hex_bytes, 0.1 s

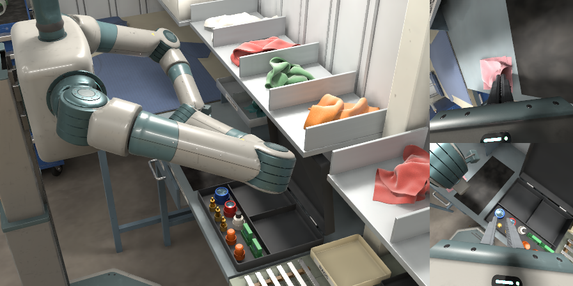R -29 1021 1303, 27 91 33, 77 0 -63, 24. L -112 1155 1602, -16 80 57, 22 60 -77, 2. Base. Camera 1191, -1 58 82, 100 2 0

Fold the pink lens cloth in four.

800800800800800800CF07FB81480180F800802FFF800800800
